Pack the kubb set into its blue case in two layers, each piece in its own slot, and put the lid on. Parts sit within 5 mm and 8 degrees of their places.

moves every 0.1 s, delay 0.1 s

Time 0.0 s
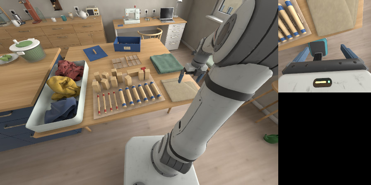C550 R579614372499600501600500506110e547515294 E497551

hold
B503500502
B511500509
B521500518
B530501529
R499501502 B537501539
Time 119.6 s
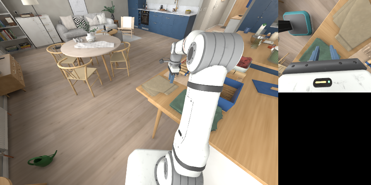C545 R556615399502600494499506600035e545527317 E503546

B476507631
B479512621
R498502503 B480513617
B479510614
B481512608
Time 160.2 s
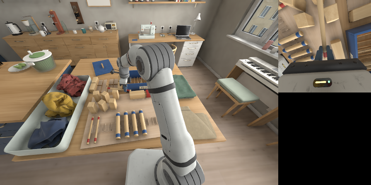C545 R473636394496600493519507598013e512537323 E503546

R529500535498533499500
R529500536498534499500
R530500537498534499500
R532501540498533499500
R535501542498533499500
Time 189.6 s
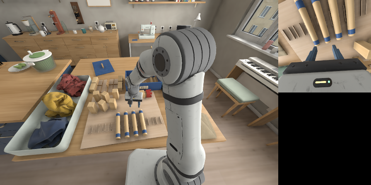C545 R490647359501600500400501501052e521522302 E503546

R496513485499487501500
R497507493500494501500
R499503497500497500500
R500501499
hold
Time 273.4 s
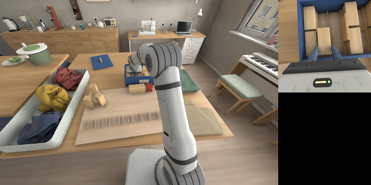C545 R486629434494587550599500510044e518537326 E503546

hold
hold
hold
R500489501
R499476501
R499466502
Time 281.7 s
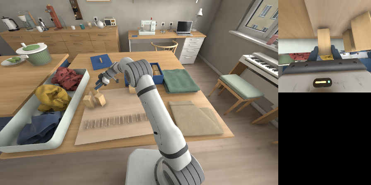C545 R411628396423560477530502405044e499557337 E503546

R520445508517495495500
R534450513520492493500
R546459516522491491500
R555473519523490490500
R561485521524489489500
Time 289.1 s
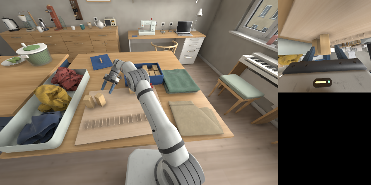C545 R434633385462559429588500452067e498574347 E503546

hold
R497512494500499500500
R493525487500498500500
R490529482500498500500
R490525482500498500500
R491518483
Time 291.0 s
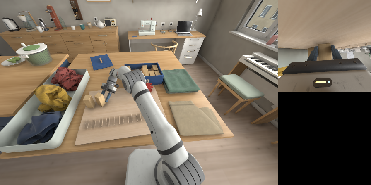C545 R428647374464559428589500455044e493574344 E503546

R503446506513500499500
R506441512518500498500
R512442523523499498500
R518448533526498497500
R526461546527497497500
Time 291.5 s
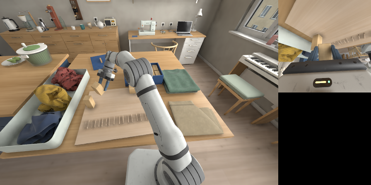C545 R432618382466579450590512458044e499554335 E503546

R531473555528497496500
R534485561530496495500
R536494563531494494500
R536499564531493493500
R537500565531493492500
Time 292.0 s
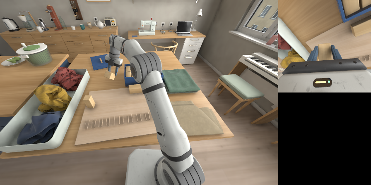C545 R449608412475597496594524475044e506547332 E503546

R537499565531493491500
R537499564530492491500
R536499563528492490500
R536500563525492490500
R535501562523493490500
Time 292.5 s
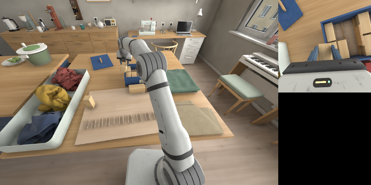C545 R467607447486588545599515500044e511547335 E503546

R534503558520494491500
R527504545515495493500
R518505531510497495500
R510504516505498497500
R504502506502499499500
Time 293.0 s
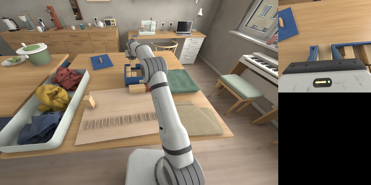C545 R481609471492574567599501511044e515556344 E503546

R501500501
hold
hold
hold
R500500500
hold
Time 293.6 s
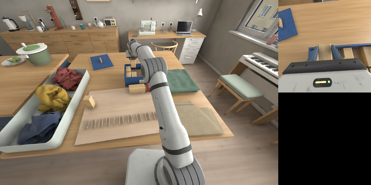C545 R482609472491573567599501512044e515558345 E503546

hold
hold
R501509497500501500500
R502520496500501502500
R502527498500501505500
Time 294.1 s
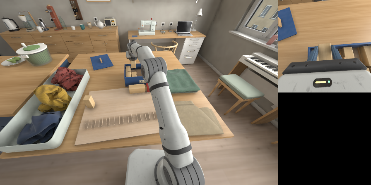C545 R482612472492573567599501511044e515558345 E503546

R504529500500501507500
R503528501499500507500
R501523501499500506500
R500515501
R500508501
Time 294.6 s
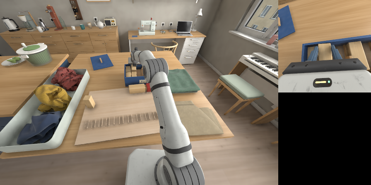C545 R483626472484573567599512510044e517559347 E503546

R502502501
R504500501501500499500
R501501500501500493500
R496501500502500488500
R495502500501500491500
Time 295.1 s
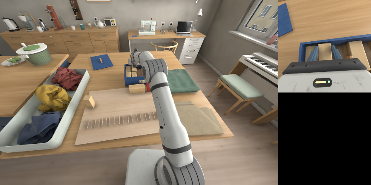C545 R483628472489573567599506510044e517560347 E503546

R498503500
R499503501
hold
hold
R499500500501500499514
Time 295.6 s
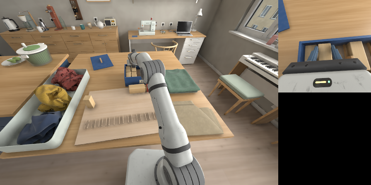C545 R482629472493574567599501510044e514562347 E503546

R499500500501500499505
hold
hold
R500498499500500501500
R499487489498501503500
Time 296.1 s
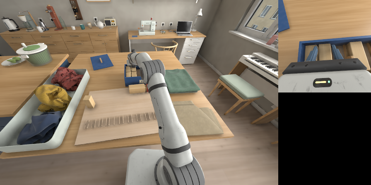C545 R482629472493573568599500510049e514562347 E503546

R497474476495503506518
R490469458490506512500
R482476445485509518500
R476485440482512522500
R473491440480513522500
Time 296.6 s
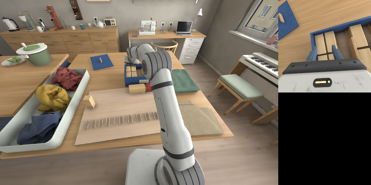C545 R477618453483581556598522498049e516547337 E503546

R472496442478514522500
R471499445477514522500
R472500447477515521500
R473500448477515520500
R473499448477515519500
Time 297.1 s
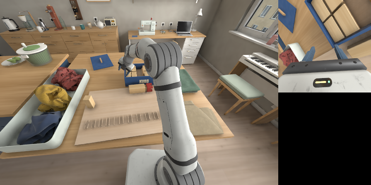C545 R463616423461587529578548459067e518536324 E503546

R472499449476516519500
R472500449476517518500
R472502449476517517500
R470505449476517517500
R468508450476518516500
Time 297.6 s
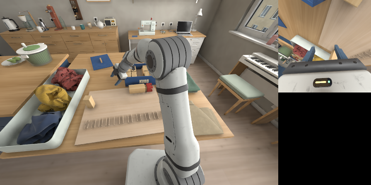C545 R448616395439579508544542420067e518529315 E503546

R466514450476518515500
R465520450477518515500
R465526455479517513500
R468529461482514510500
R477524473487510507500
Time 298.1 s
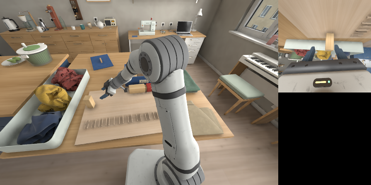C545 R430626370422563501507510401067e514528310 E503546

R486517485493506504500
R494508493497503502500
R497503497
R499501499
hold
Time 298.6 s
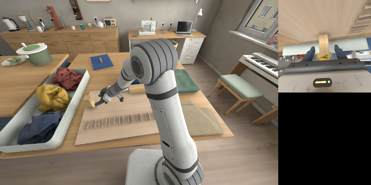C545 R425632364419559502498500400067e509530311 E503546

hold
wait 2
R493512502500498500500
R485525503500497500500
R479529504
R478525502500498501500
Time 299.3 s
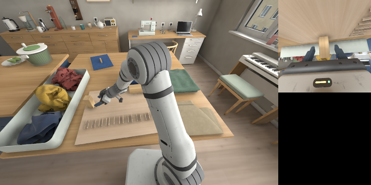C545 R422638364419559500501500400067e505533315 E503546

R480519501
R484514501500500500460
R491507500500500500460
R496502499500500500460
R499500500500500500460
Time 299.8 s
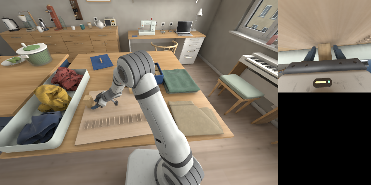C545 R413647365419559498503500400056e497541320 E503546

R500500500500500500460
R500500500500500500490
R501500500500500500490
R501500500500500500490
hold
R500500500
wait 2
R500483500502499499500
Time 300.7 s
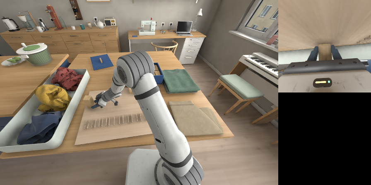C545 R412647365419559498503500400044e497541320 E503546

R500464501505498499500
R503447503509495498500
R507441507513492497500
R514442515516490496500
R522447522517490495500
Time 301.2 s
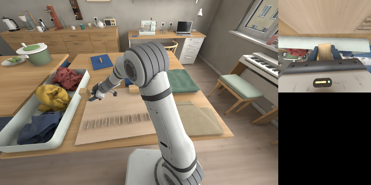C545 R415625367421562500512515402044e505532311 E503546

R531458531518490494500
R539469538519489493500
R543482543520488492500
R545492545521488491500
R546498546522488489500
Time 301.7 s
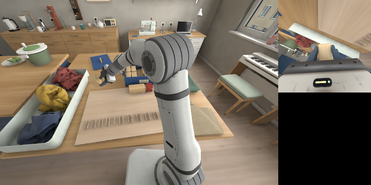C545 R433607386429570508535545418044e516526308 E503546

R547500547522488488500
R547501547522489487500
R548501547522489486500
R548501547521489485500
R548501547521489484500
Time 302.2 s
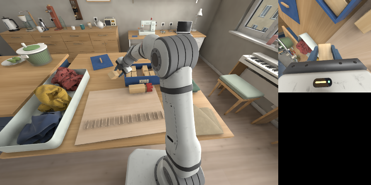C545 R459607412442578525562561452044e522528315 E503546

R547501547520489483500
R547501547519490482500
R548501547518491481500
R548500547518492481500
R548499547517492481500
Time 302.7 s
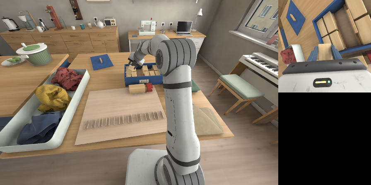C545 R484608437462581544587548486044e526533324 E503546

R548500547515493481500
R548501547513494481500
R547501546512495481500
R546502546510496483500
R544503543509496485500
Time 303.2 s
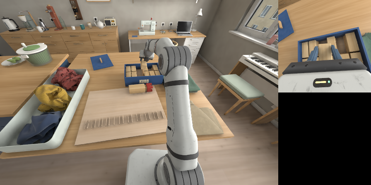C545 R510608463483577561598516506044e531542335 E503546

R535505534507497488500
R523504522505499492500
R510503512
R504502505501500499500
hold
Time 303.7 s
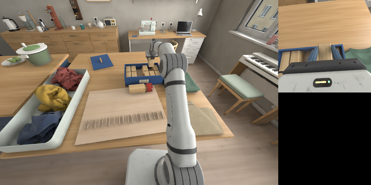C545 R523610477493573568599500510044e535553345 E503546

hold
hold
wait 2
R499508498500499499500
R499518497500499498500
R498525498500500496500
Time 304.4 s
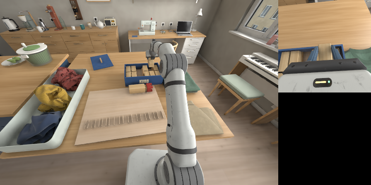C545 R523611477493573568599500511044e535553345 E503546

R497526499501500494500
R497525500501500494500
R499521501501500495500
R500514501500500497500
R500508500
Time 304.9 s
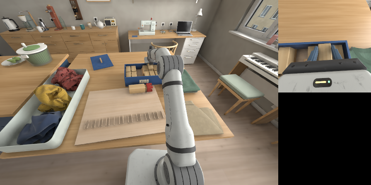C545 R522624476499572569599491511044e532556347 E503546

R498502499
R496500499500500501500
R499500500499500506500
R502502500499501511500
R503503500500501509500
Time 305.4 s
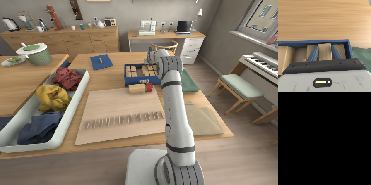C545 R522627477498573568599492512044e533557348 E503546

R501504499
hold
hold
R499500500
hold
hold
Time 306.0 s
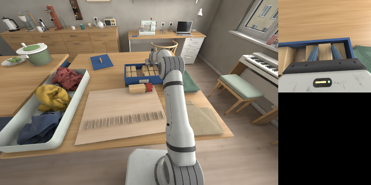C545 R523628477493573568599500511044e534558348 E503546

R499500500500500501514
R499500499500500501505
hold
hold
R501493495499498498500
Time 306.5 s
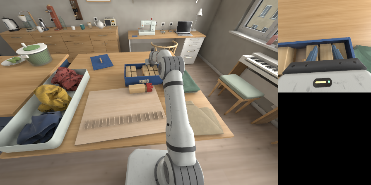C545 R523628477492573568599500511049e534557348 E503546

R502482486497495496500
R501474475495490492500
R500474466492483487500
R497480462489478483517
R497487462488476483500
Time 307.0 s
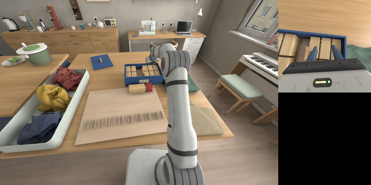C545 R523618465491580560594487531049e535549342 E503546

R496493463488475484500
R496496463488475485500
R495499463488474486500
R495500464488474487500
R495502464487473488500
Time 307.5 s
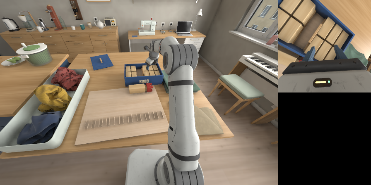C545 R521615445493592539564474573066e534540333 E503546

R495504464487473490500
R495505463487472491500
R495507462488472492500
R494510461488472493500
R494513460488473494500
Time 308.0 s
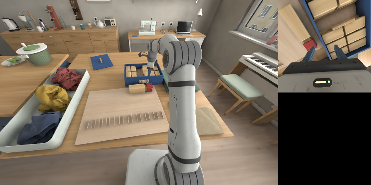C545 R519618425496599516515485598066e533536328 E503546

R495515465489477496500
R497514475492484498500
R499510485495491499500
R499505492497496499500
hold
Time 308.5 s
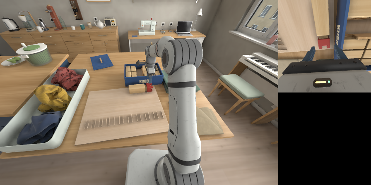C545 R517625411500600501483499599066e531534325 E503546

R500501499
hold
R500500500
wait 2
R500512500
R500524500
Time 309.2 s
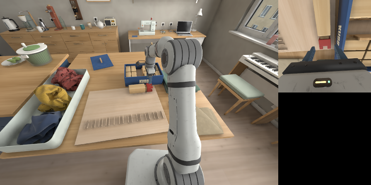C545 R517625411500600500483500599066e531534325 E503546

R500528500
R500525500
R500521499
R500517500500501500460
R500510499500500500460
